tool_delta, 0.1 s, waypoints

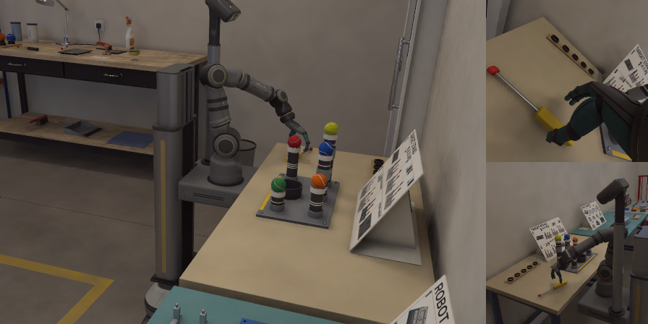R 262 645 1899, 0 100 0, 81 0 -58, 64, tips 12 1 104, 18 77 105, 3 77 105. Base. Camera 701, 2 36 93, 100 -5 0

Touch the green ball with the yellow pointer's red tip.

R497498522500500500475t500513500i500487500m500487500 B500501500
